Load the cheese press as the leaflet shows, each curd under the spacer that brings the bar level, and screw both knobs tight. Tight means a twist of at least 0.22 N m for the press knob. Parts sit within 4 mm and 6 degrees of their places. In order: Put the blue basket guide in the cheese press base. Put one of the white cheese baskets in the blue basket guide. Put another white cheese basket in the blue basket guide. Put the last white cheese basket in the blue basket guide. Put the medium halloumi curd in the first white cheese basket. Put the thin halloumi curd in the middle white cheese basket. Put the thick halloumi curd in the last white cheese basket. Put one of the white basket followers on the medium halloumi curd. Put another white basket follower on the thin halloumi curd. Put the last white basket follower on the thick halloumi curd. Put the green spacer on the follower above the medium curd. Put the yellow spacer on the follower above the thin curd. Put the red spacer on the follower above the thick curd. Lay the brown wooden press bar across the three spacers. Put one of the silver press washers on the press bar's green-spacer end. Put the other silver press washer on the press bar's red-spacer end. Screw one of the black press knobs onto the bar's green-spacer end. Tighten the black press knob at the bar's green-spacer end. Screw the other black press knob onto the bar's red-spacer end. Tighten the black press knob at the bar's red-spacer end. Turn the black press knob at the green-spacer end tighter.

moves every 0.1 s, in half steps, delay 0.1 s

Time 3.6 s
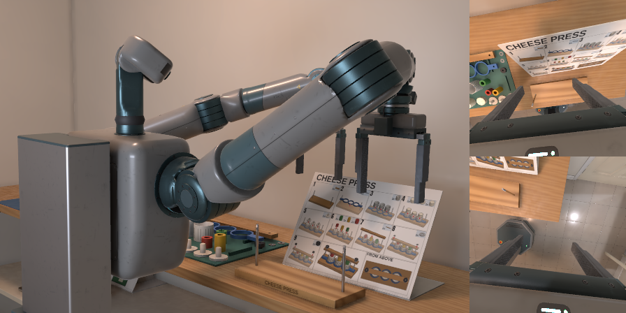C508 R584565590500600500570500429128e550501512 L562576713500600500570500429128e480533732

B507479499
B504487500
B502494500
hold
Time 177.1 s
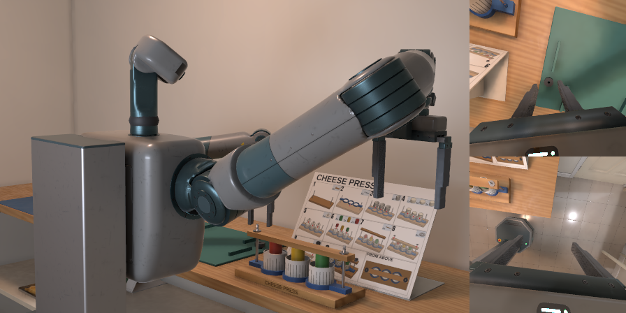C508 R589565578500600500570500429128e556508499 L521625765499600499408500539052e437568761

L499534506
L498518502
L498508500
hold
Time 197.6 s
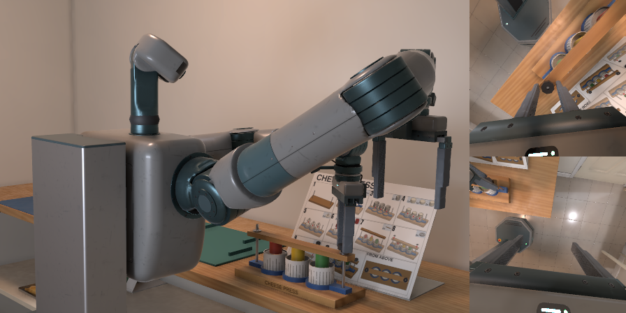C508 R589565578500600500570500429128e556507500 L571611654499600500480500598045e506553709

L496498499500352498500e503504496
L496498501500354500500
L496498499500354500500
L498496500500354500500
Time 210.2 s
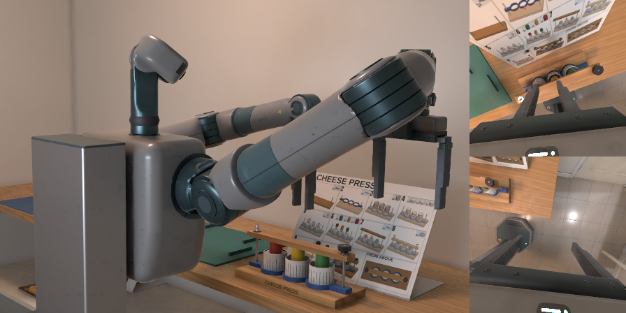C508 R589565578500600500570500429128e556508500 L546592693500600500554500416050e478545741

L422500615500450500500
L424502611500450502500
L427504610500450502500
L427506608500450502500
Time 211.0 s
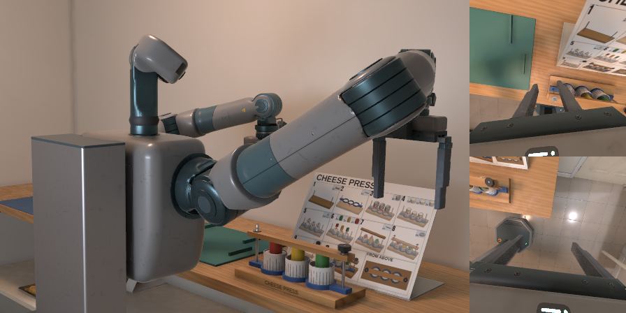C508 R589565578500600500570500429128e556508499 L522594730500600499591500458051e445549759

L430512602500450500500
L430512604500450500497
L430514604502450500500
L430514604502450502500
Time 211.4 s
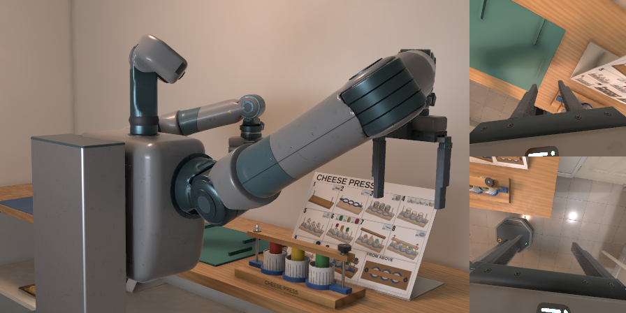C508 R589565578500600500570500429128e556508499 L512596747500600499599500485053e431551763

L430516602502452502500
L430518604500450500500
L430520604500450500500
L428520606500450500500
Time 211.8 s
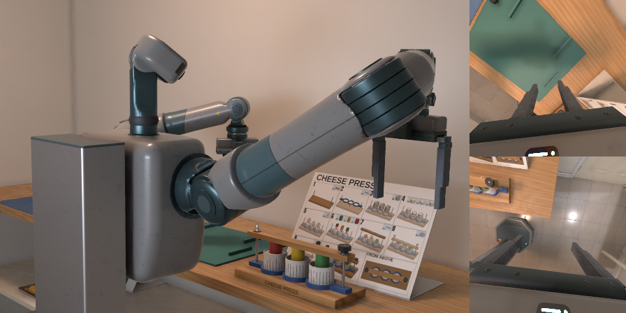C508 R589565578500600500570500429128e556508499 L501599764500600499599500513053e419553764

L428520606502450500500
L427522610502450500500
L425524609502450500500
L424528613502450500500
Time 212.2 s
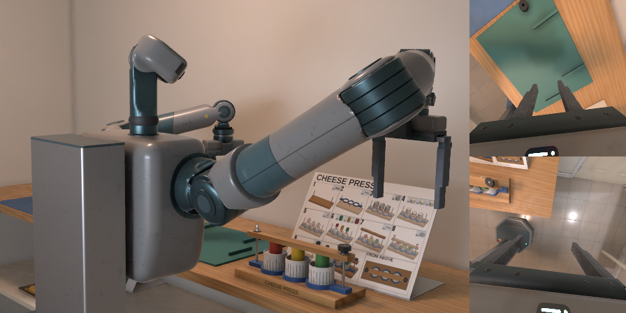C508 R589565578500600500570500429128e556508499 L490602782500600499591500541053e409555765

L424530615502452500500
L421532617502452500500
L421534617502452500500
L421538617502454500500
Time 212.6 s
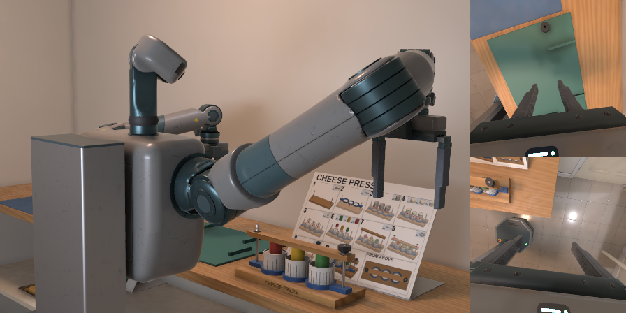C508 R589565578500600500570500429128e556508499 L478607801500600499576501564053e403557764

L421544617502456500500
L424550615504458501500
L424558613504460501500
L433570599504464501500
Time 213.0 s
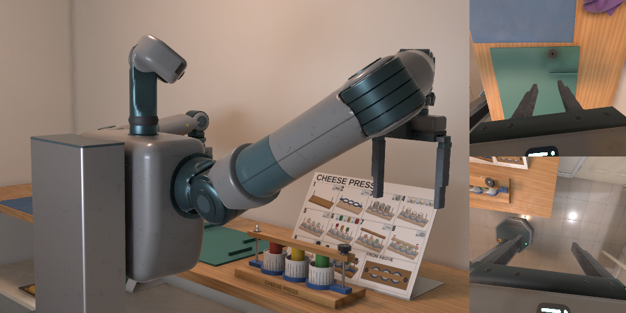C508 R589565578500600500570500429128e556508499 L465614820500600498557501582053e403559764

L448584577502470500500
L467578551504478501500
L482556527
hold
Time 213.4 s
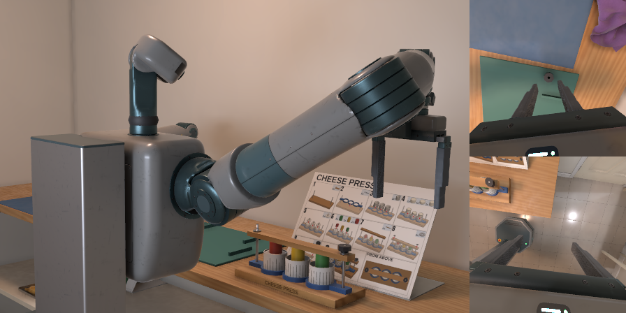C508 R589565578500600500570500429128e556508499 L456627834500600499541501591053e408564765

L498508502
hold
L500500498
hold
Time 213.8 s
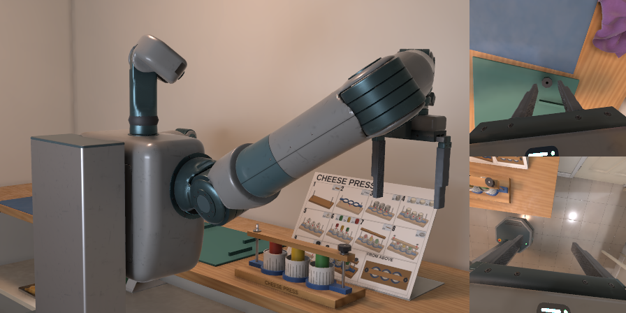C508 R588565578500600500570500429128e556508499 L455631836500600500539500592053e409565765

hold
hold
hold
L499510496
L499532494
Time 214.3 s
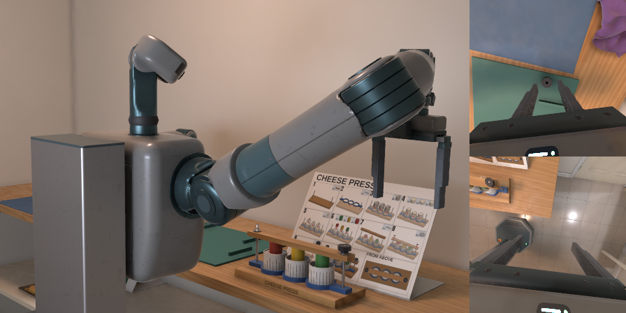C508 R589565578500600500570500429128e556508499 L456631836500600500539500592053e409565765

L497550493500502500500
L497554495
L498542498
L498524498
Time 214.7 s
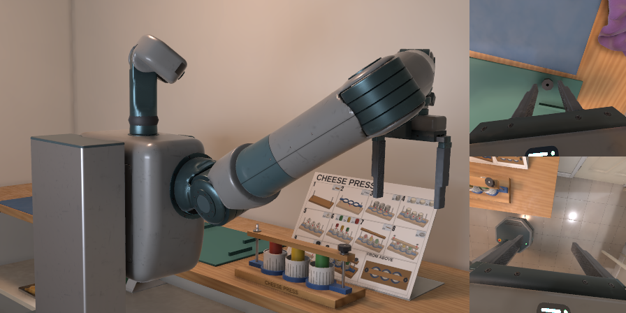C508 R589565578500600500570500429128e556508499 L455638835500600500540500592053e408568764

L499512496500500498468
hold
hold
hold
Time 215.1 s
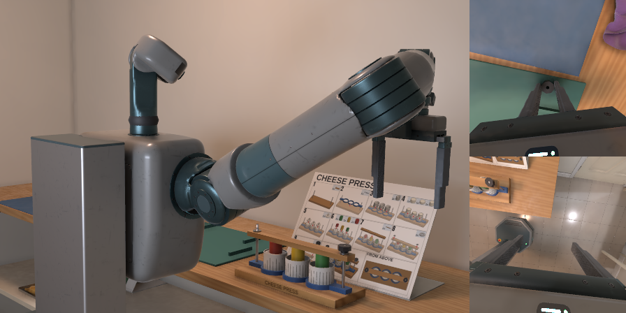C508 R589565578500600500570500429128e556508499 L455641835500600500540500592031e408570764

hold
hold
L500484498
L500460498
L507434483500494500500
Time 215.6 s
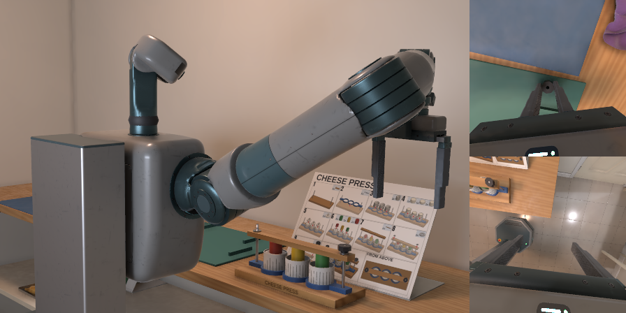C508 R589565578500600500570500429128e556508499 L455640835500600500540500592031e408570764

L519414455500484500500
L534410425500474500500
L544412403498466500500
L551420390498462500500
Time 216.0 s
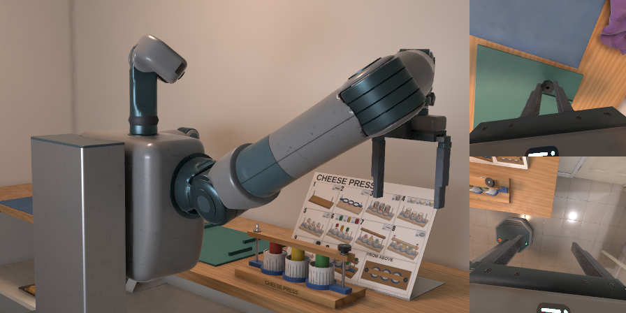C508 R589565578500600500570500429128e556508499 L459627828500600501531499595031e403565764

L554426382498458500500
L555432381498454500500
L555434381498452500500
L554436382496450499500
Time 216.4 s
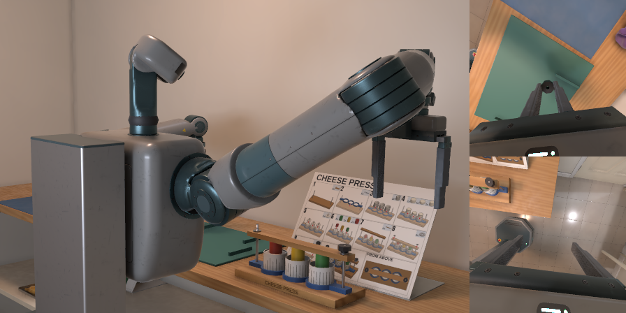C508 R589565578500600500570500429128e556508500 L468616810500600502508498600031e397562764

L554440384496450499500
L554444386498450500500
L553446388498450500500
L551448390498450500500
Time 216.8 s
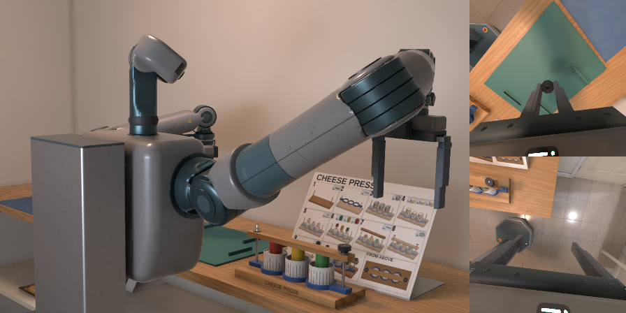C508 R589565578500600500570500429128e556508500 L477606791500600501480499598031e398560764

L550448392498450500500
L550450392498450502500
L550452392498450502500
L550454392498450500500
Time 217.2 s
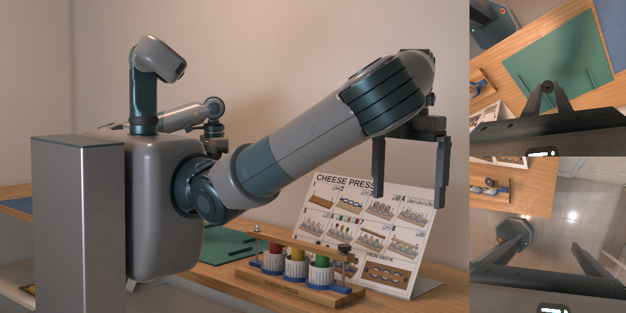C508 R589565578500600500570500429128e556508500 L485598774500600501453499588031e403557764

L550456392498452500500
L551456390498452500500
L551458388498450500500
L554460384498450500500
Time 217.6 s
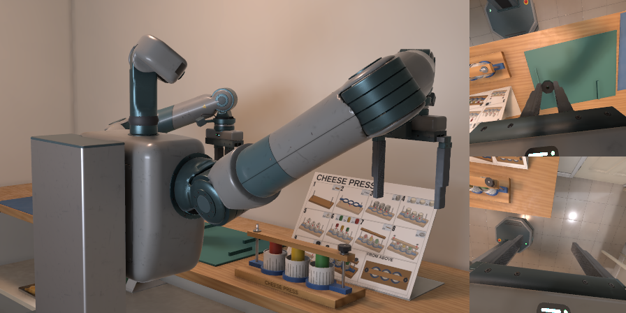C508 R589565578500600500570500429128e556508500 L493591756500600501431499572031e413553765

L555462381500450500500
L558464377500452500500
L558470373500452500500
L561478372498454500500
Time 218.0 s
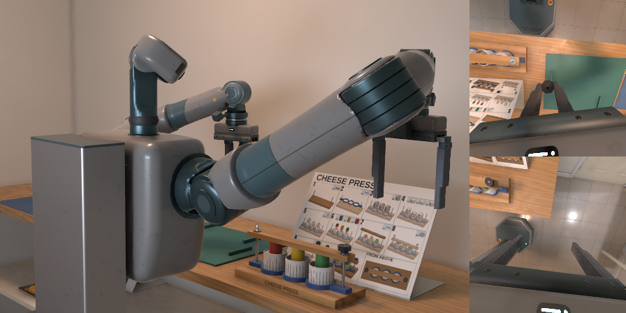C508 R589565578500600500570500429128e556508500 L503585737500600501414499550031e426548763

L561488370498456500500
L558504375498460500500
L552526386498464500500
L538544412498472500500
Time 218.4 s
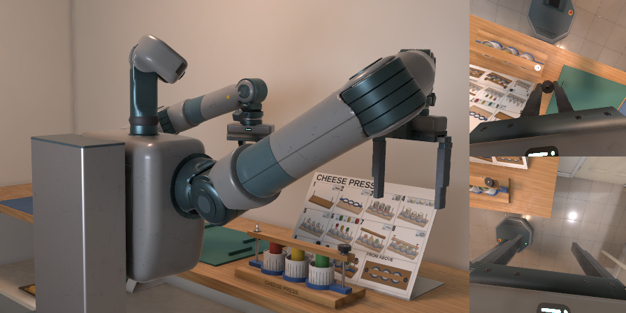C508 R589565578500600500570500429128e556508500 L513584716499600501404499528031e443543759

L521554447498482498500
L507548475498490498500
L500532492
L496516497
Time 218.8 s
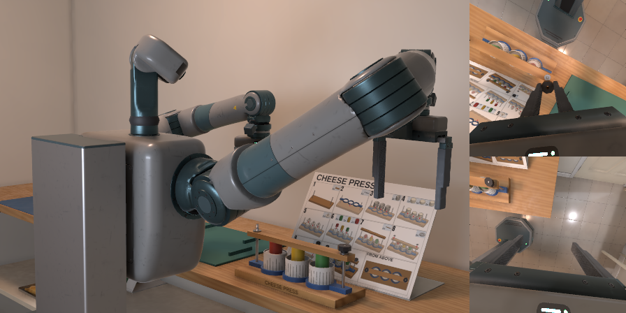C508 R589565578500600500570500429128e556508500 L517592707500600500402500517031e452546756

hold
hold
L498500500
hold
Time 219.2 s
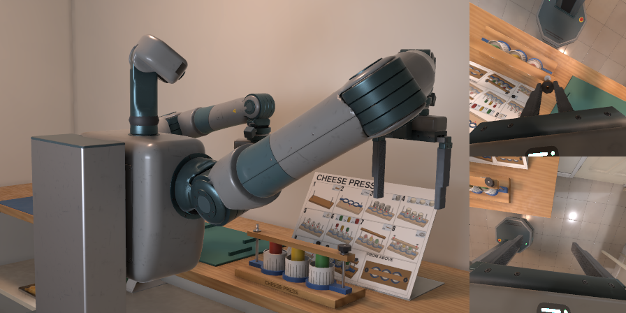C508 R589565578500600500570500429128e556508500 L517593706500600500401500517031e452547756

hold
L498508502
L498524502
L498542502
L497556504
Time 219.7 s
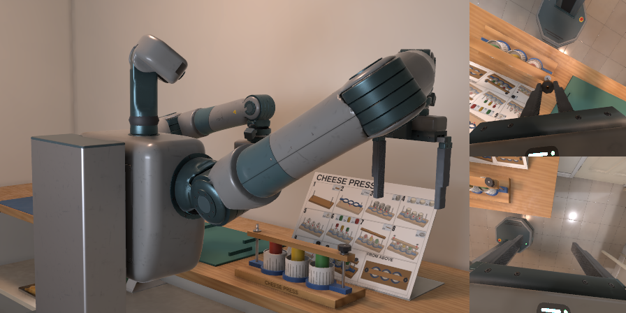C508 R589565578500600500570500429128e556508500 L517595707500600500401500517031e452548757

L497558504
L497552504
L498538502
L498528500
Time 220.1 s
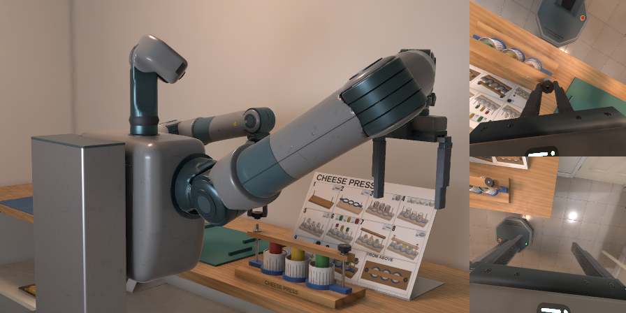C508 R589565578500600500570500429128e556508500 L517604707500600500401500517031e451554757

L498518500
hold
hold
hold
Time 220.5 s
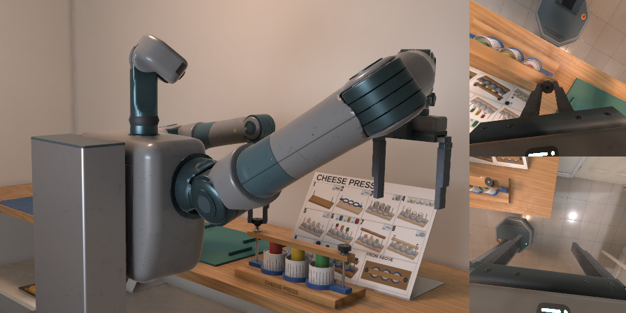C508 R589565578500600500570500429128e556508500 L518608707500600500401500517031e451557757

hold
L498500500
L498506500
L498510500
L496512501
L496510501
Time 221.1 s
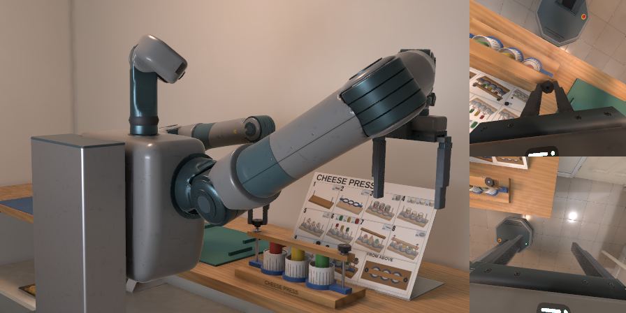C508 R589565578500600500570500429128e556508500 L518609707500600500401500517031e451557757

L496508501
L498506500
L498498500
hold
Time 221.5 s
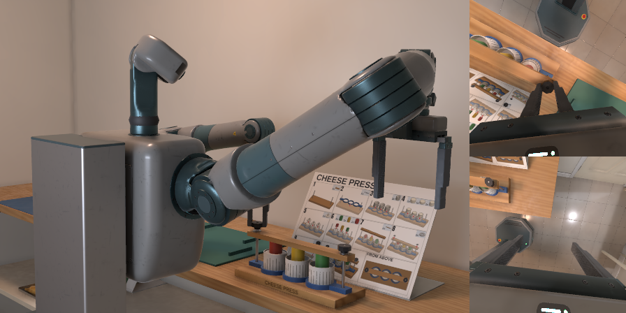C508 R589565578500600500570500429128e556508500 L517610707500600500401500517031e451558758

hold
hold
hold
L498498500500514500500
L498498500500532500500e496480501
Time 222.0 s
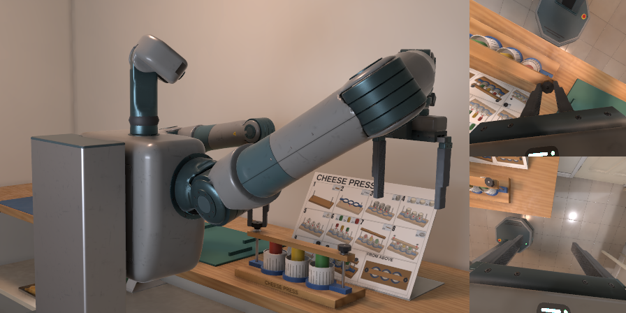C508 R589565578500600500570500429128e556508500 L517610707500600500401500517031e451558758

L498498500500570500500e496472501
L498498500500606498500
L498498500500632498500
L496498499500642498500
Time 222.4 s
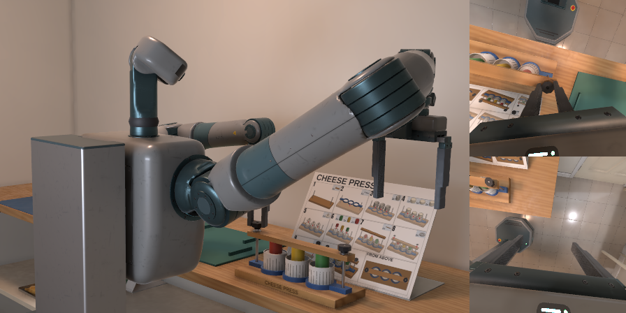C508 R589565578500600500570500429128e556508500 L518610707500600500412500547031e450555758

L496498499500644498500
L496498499500646498500
L496498499500646498500
L496498499500646498500
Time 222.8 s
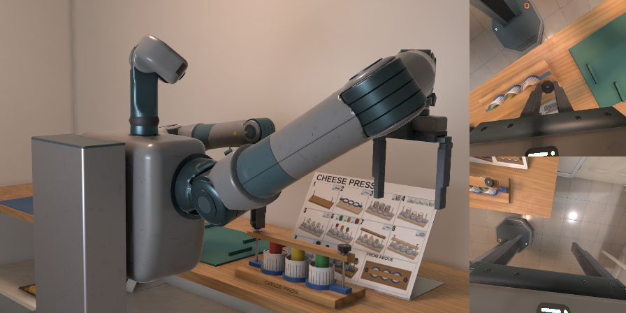C508 R589565578500600500570500429128e556508500 L518610707500600500473500596031e451557758

L496498499498646498500e500510500
L496498499498646498500
L496498499498646498500
L496498499498646498500
